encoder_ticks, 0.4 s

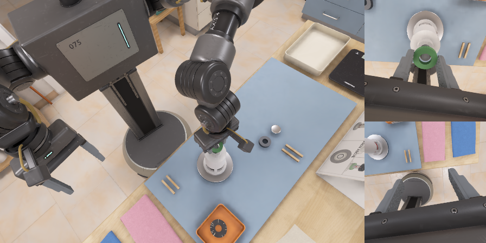R joints 144 30 -114 115 -69 30 -20, 486 -198 402, 25 7 -96, 26 -97 0, 80. L joints 118 9 -118 87 -69 28 -13, 563 108 234, 0 0 -100, 0 -100 0, 40. Torso joints 802. Base. Camera 736 -43 840, -44 17 -88, 57 81 -12
3688,2390,752,3355,1266,2386,1817,80,3387,2154,710,3041,1268,2370,1896,40,802,0,0,2048

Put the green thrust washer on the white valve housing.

3688,2390,752,3354,1266,2387,1817,80,3375,2153,708,3043,1274,2358,1895,36,802,0,0,2048
